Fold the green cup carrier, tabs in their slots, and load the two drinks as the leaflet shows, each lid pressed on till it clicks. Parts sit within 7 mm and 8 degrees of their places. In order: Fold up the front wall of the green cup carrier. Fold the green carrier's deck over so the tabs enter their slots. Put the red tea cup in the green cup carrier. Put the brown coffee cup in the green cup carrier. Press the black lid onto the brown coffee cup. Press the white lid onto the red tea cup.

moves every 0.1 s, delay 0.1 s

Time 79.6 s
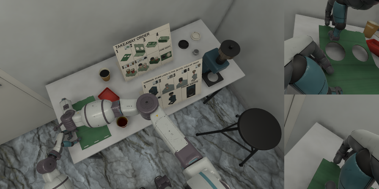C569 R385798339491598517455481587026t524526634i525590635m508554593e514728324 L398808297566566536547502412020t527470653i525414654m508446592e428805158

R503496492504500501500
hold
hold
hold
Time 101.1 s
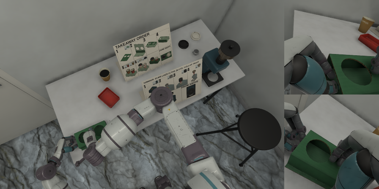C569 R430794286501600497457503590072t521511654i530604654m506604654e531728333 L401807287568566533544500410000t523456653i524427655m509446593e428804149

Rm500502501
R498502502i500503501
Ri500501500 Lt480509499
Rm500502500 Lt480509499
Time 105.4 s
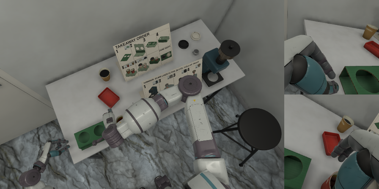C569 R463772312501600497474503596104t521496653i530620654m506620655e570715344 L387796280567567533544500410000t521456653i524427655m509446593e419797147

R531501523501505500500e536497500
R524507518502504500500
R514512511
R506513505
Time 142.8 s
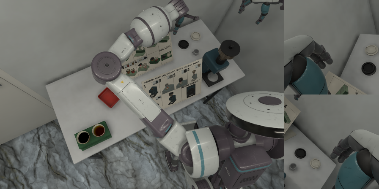C569 R658705457502600499431502573093t521502653i530615655m506615654e753685365 L558721452500600499481499402092t521498653i530385655m506386654e470663346

R479541527501497501500t500501500i500499500m500499500e486507519 L525540523501495500500t500499500i500500499m500501500
R478542528501496501500i500499500m500499500 L526543524501495500500t500499500i500499500
R479541528501496501500i500501500 L525542524501495500500t500501500i500501500
R478542528501496500500 L525543524501495500500t500501500i500502500e527517528
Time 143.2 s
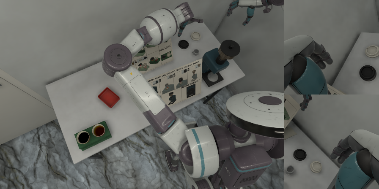C569 R649722468501600499427502569089t521503653i530613655m506613654e746689373 L568738462500600499488499401090t521496653i530385655m506387654e480669358

R478542528501496500500 L525543524501495500500i500502500e529516527
R478541528501496501500e479511522 L525543524501495500500e531519528
R479541527501497501500 L525543523501495500500e531523527
R479540528501497501500 L526542524501495500500
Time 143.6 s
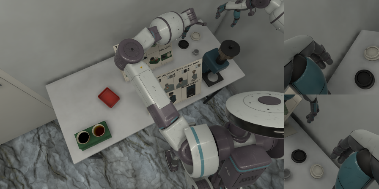C569 R640739479501600499424501565089t521503653i530613655m506613654e737693382 L578755472500600499495499400090t521497653i530387655m506387654e492676369

R478542528501496500500 L526542524501495500500e534525524
R478542528501496500500 L525543524501494500500e535525522
R478542528501496500500 L523543522502495500500e533525519
R478540528501497501500 L520543519502496500500e530527516
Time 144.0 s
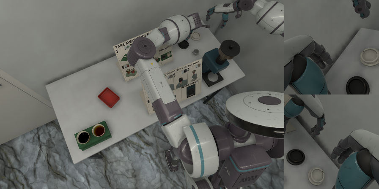C569 R631756491501600499420501560089t521503653i530613655m506613654e725700391 L588772481500600499502499400090t521497653i530387655m506387654e506687379

R478541527501497501500 L514540513501497500500e524524512
R478541527502497500500 L508535508501498500500
R479541525502496500500 L503526504
R481541523 L501519501
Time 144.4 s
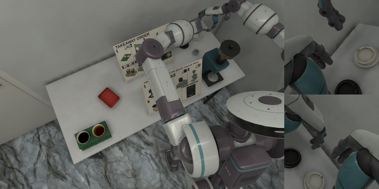C569 R623771500500600499418501557089t521503653i530613655m506613654e715707397 L592786485500600499505499400090t521497653i530387655m506387654e513694382

R487539516501498500500e475519510 L501509501
R493534510e483515506 L501504500
R498525505e491511502
R499518502e496510499
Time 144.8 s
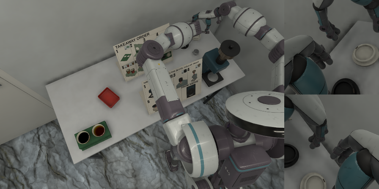C569 R618787506500600499416501555089t521503653i530613655m506613654e703717402 L592789486500600500505500400090t521497653i530387655m506387654e514698383

R500509501e499505500
R500505499e501502500
hold
R500499500
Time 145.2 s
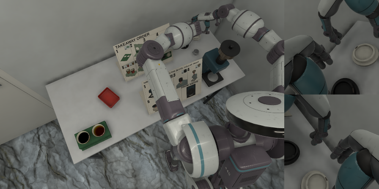C569 R618789506500600500416500555089t521503653i530613655m506613654e703718402 L592789486500600500505500400090t521497653i530387655m506387654e514698383

hold
R500505500t500504500i500497500m500496500 L500504499t500497500i500503500m500504500
R500512500t500505500i500495500m500495500 L499511499t500495500i500505500m500505500
R499522500t500505500m500495500 L498521498i500505500m500505500e501509500
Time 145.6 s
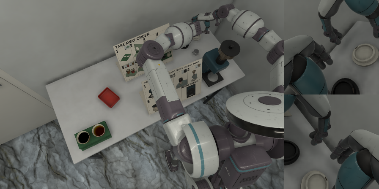C569 R618791506500600500416500555084t522506653i530611655m506610654e702719402 L592791485500600500505500400085t521495653i530390655m506390654e514699383

R498529500t500505500i500495500m500495500 L497528497t500496500i500505500m500505500e502513501
R498532500t500504500i500495500m500496500 L498530497t500496500i500505500m500504500e503515501
R499532500i500498500m500499500 L499530498t500499500i500501500m500501500
R499523500t499500500i500499500m500499500 L500523500t500496500i500503500m500501500
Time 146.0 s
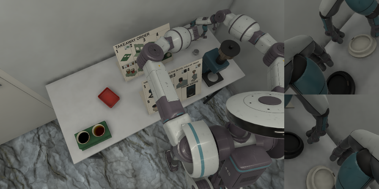C569 R618803506500600500416500555074t522511653i530605655m506606654e700725402 L591802484500600500505500400075t521490653i530395655m506395654e515705383

R500517499t500501500i500499500 L499516500t500499500i500501500m500501500
R500509500t500506500i500495500m500497500 L499510500t500499500m500501500
Rt500502500i500499500m500499500 L500503500t500494500i500504500m500503500
Rt500501500 Lt500499500i500499500m500501500
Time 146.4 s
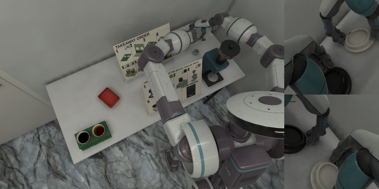C569 R618807506500600500416500555070t521512653i530603655m506604654e698727401 L591806484500600500505500400073t521489653i530396655m506395654e516708383

Rt500499500 Lt500499500
Ri500501500 Li500499500
Rt501502500m500498500 Lt500498500
R500501500t500505500m500495500 L499501500t500494500
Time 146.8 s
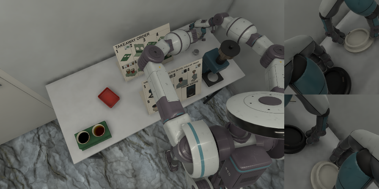C569 R618808506500600500416500555072t521512653i530604655m506604654e698727401 L591807484500600500505500400073t521489653i530395655m506396654e516708383

R500500500 L499500500t500491500
Rt500505500m500495500 Lt500498500i500501500
R499500500t500501500i500499500m499500500 L500500501t500496500i500504500m500502500
Rt501504500i500497500m500499500 Lt500496500i500506500m500504500
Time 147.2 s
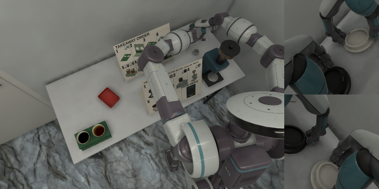C569 R618807506500600500416500555068t521514653i530605655m506600655e699727401 L591806484500600500505500400069t521485653i530396655m506396654e515708383

Rt501508500i500495500m500498500 Lt501494500
Rt501509500i500494500 Lt501493500i500505500m500504500
Lt501492499i500506499m500504499
Rt500509499i500495500m500494499 Lt500491499m500505499
